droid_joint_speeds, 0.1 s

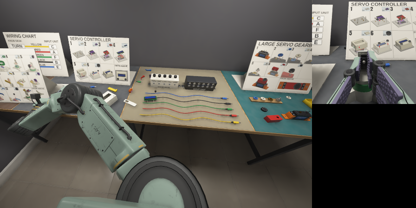R joints -46 102 -127 69 -146 102 119, 651 599 73, 100 0 0, 0 -100 0, 11. Torso joints 573. Base. Camera 232 7 481, 66 7 -74, 10 -99 0

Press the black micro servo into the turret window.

[0.01, 0.00, 0.02, -0.01, 0.02, 0.01, 0.03, 1.00, 0.000, 0.000, 0.000, 0.00]
